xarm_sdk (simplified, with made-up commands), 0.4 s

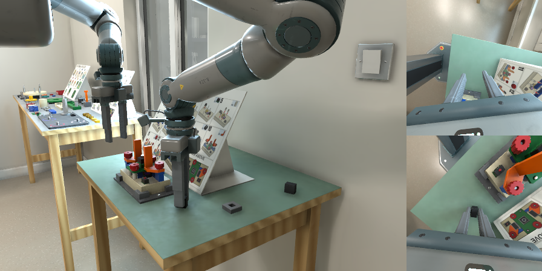R 355 -186 21, 0 0 -100, 76 65 0, 22. L 331 190 100, 0 0 -100, 94 34 0, 50. Base. Camera -1 -801 367, 55 80 -25, 83 -56 0
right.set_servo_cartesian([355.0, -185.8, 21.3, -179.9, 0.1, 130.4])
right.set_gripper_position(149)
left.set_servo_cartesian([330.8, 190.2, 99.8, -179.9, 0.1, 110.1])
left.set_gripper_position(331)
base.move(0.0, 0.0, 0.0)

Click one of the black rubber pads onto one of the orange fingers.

right.set_servo_cartesian([355.2, -185.1, 27.6, -180.0, 0.0, 130.4])
right.set_gripper_position(51)
left.set_servo_cartesian([330.7, 190.2, 99.9, -179.9, 0.1, 110.1])
base.move(0.1, -0.1, 0.0)
